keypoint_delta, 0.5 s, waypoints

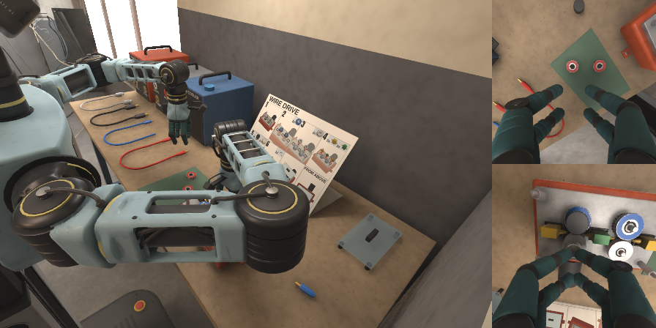R -4 512 515, 7 100 -1, -73 5 68, 2, tips 19 -10 129, 19 9 129, -19 6 128, -19 -6 128. L -198 454 767, 0 100 0, 1 0 -100, 28, tips 19 22 131, 19 -22 131, -19 -21 131, -19 22 131. Base. Camera 1456, 3 58 81, 100 -6 0

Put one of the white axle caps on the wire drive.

R501506501496500502503500496t500506497i500491496m500494497r500507497 L501500500499500496499500505t500500500i500499500m500500499r500499500 B500500500
